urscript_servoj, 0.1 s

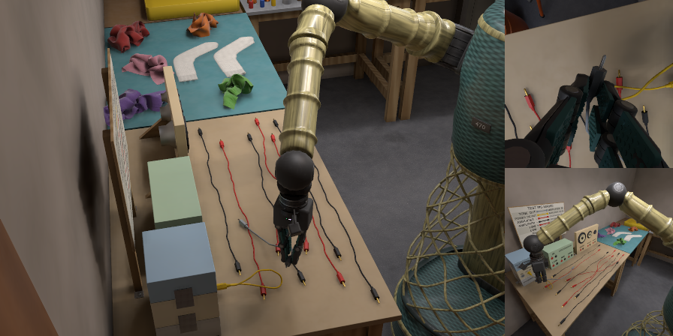R joints 120 11 43 79 -49 -59 9, 871 -11 168, 4 2 -100, 58 -81 1, 13. Torso joints 622. Base. Camera 1555 804 1193, -47 -66 -59, -80 60 -3
servoj([2.0931, 0.1959, 0.7422, 1.3805, -0.8605, -1.0376, 0.1610])
rq_move(226)
set_torso([0.622])
set_base([0.000, 0.000, 0.0000])

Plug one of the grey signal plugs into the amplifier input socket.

servoj([2.1120, 0.1275, 0.7389, 1.2931, -0.7951, -1.0838, 0.3730])
rq_move(254)
set_torso([0.621])
set_base([0.000, 0.000, -0.0002])
